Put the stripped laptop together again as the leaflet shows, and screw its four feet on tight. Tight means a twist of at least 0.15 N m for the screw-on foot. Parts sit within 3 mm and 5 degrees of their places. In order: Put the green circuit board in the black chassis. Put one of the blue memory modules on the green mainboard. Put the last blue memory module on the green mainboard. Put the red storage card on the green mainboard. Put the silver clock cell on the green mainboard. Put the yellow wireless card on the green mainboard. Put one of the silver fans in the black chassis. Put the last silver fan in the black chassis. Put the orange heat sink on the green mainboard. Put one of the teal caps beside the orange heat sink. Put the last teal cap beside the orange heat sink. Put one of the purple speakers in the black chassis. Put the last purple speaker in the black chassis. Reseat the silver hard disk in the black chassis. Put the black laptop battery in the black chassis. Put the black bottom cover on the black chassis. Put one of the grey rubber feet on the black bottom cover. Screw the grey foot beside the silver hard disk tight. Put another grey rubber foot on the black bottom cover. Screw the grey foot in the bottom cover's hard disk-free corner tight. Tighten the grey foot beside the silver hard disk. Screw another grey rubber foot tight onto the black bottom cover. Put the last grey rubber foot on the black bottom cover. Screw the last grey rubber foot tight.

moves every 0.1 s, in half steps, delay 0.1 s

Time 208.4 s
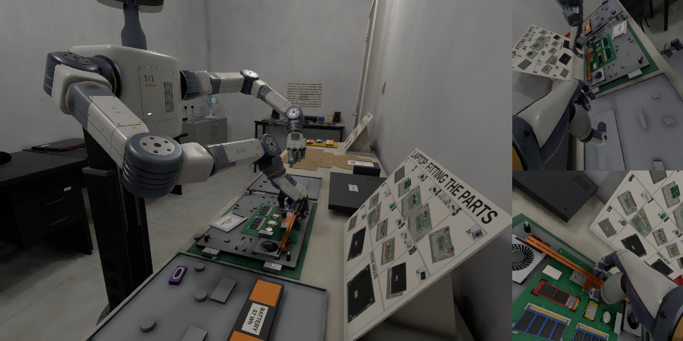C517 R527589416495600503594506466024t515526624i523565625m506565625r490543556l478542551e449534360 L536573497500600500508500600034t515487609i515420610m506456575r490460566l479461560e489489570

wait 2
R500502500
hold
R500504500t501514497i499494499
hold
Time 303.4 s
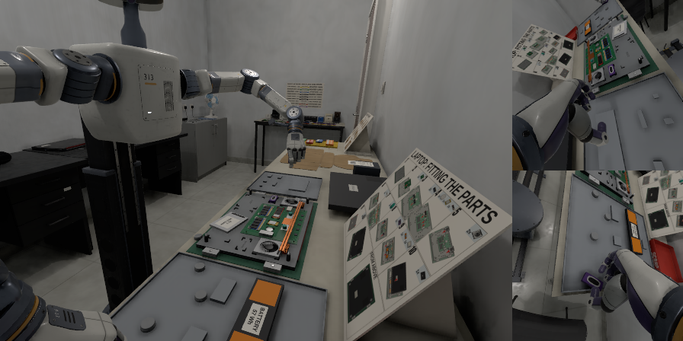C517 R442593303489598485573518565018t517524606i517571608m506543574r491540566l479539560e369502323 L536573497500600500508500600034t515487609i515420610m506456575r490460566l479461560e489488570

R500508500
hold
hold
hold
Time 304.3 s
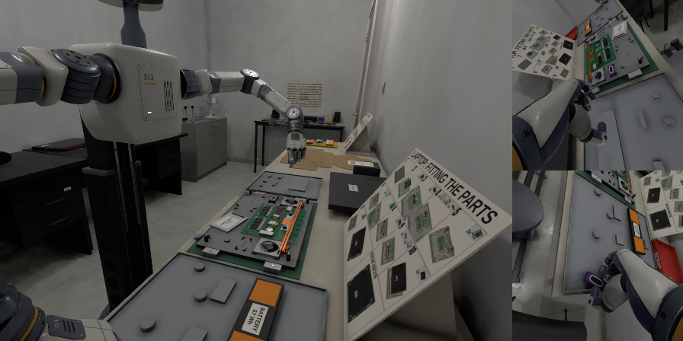C517 R441596302489598486573518566018t517524606i517571608m506543574r491540566l479539560e370503323 L536573497500600500508500600034t515487609i515420610m506456575r490460566l479461560e489488570

R498504499
R500504500
R500504500
hold
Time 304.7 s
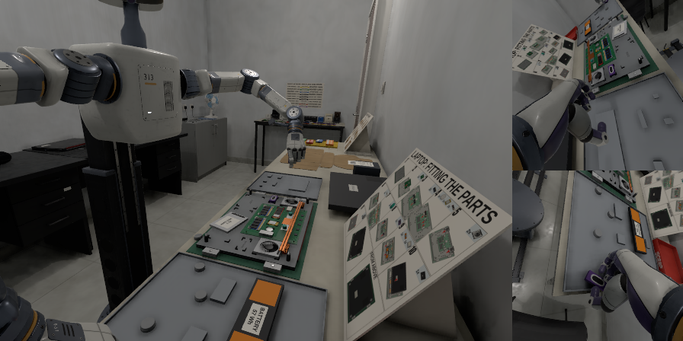C517 R441597302489598486573518566018t517524606i517571608m506543574r491540566l479539560e370503323 L536573497500600500508500600034t515487609i515420610m506456575r490460566l479461560e489488570

R500502497
hold
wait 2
Rt500504500i500495500
hold
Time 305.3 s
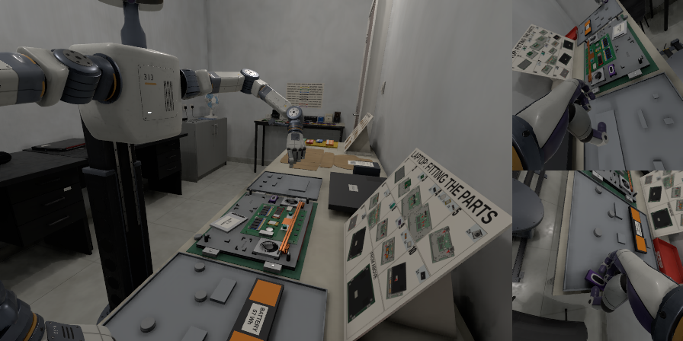C517 R441597302489598486573518566018t517524606i517570608m506543574r491540566l479539560e370503323 L536573497500600500508500600034t515487609i515420610m506456575r490460566l479461560e489488570

Rt500504500i500495500
Ri501495500
Ri501495500
Rt501502500i501495500
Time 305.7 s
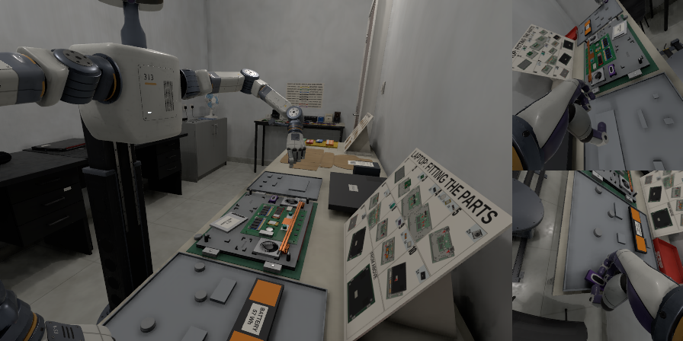C517 R441597302489598486573518566010t517528606i518564608m506543574r491540566l479539560e370503323 L536573497500600500508500600034t515487609i515420610m506456575r490460566l479461560e489488570

Rt500499500i500499499
Rt500502499i500498498m500500499r500501499l500500499
Rt500504498i500497498m500500497r500500497l501500497
hold
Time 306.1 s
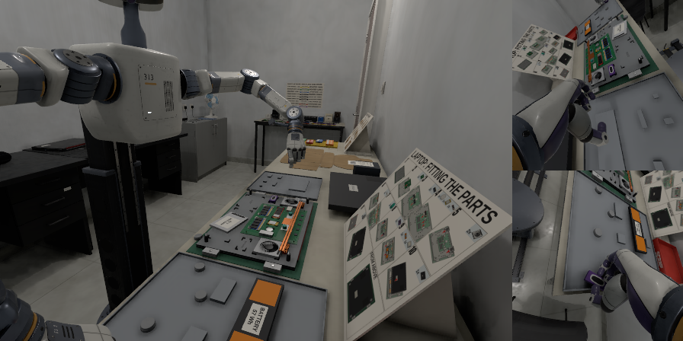C517 R441597302489598486573518566009t517529606i518562607m506543573r491540565l479539559e370503323 L536573497500600500508500600034t515487609i515420610m506456575r490460566l479461560e489488570

Rt500504498i501495498m500500497r500500497l501501497
Rt500503499i501494498m500500497r500500497l501500497
Rm500500497
Rm500500497r499500497l500500498
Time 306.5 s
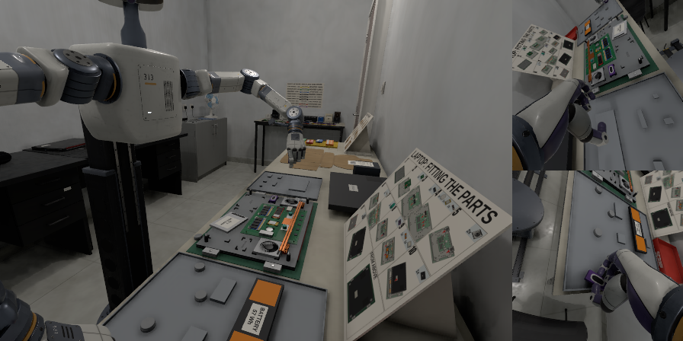C517 R441597302489598486573518566008t518530606i518563608m507543569r491540561l480539555e370503323 L536573497500600500508500600034t515487609i515420610m506456575r490460566l479461560e489488570

hold
Rt500503498m500500497r500501497l500500498
hold
Rm500500497r500501498l500501498
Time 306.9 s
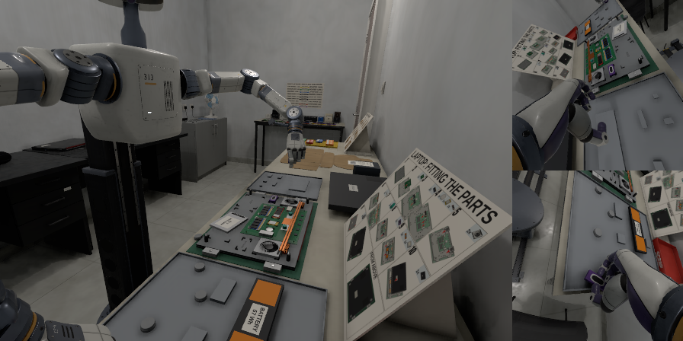C517 R441597302489598486573518566008t518530607i518563608m507543566r490540558l479539553e370503323 L536573497500600500508500600034t515487609i515420610m506456575r490460566l479461560e489488570

hold
R500500500
R499496502m500501499r499502499l500501499
R499490502
